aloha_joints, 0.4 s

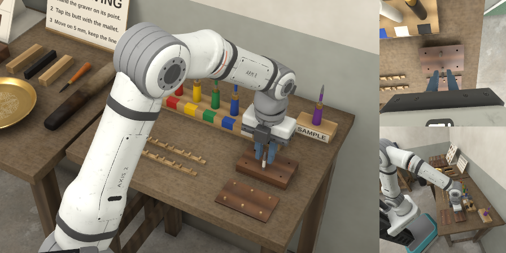R joints 55 24 105 0 51 -18, 354 -416 74, 0 0 -100, -60 -80 0, 19. Torso joints 380. Base. Camera -566 -135 1039, 73 -8 -68, -12 -99 -1
[0.957, 0.421, 1.829, 0.001, 0.894, -0.318, 0.18, 0.380, 0.000, 0.000, 0.000]

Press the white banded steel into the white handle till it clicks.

[0.957, 0.447, 1.850, 0.001, 0.847, -0.318, 0.18, 0.380, 0.000, 0.000, 0.000]
